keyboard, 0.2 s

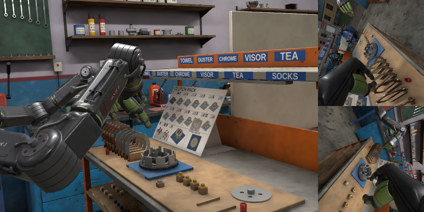R -55 167 899, 44 87 25, -49 0 87, 27, tips 15 18 124, 15 75 125, 6 44 74, -10 40 66, -21 39 60. L -202 226 1363, 32 93 18, -49 0 87, 0, tips 15 -37 123, 16 -56 124, 6 -43 73, -10 -40 65, -21 -39 59. Base. Camera 398, -1 14 99, 100 5 0

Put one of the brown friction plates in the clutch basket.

R> x1 L> d4 f12 w3 thumb 1 -9 -3 index 2 9 -3 middle 0 0 -4 ring 0 -1 -4 little 0 -1 -4
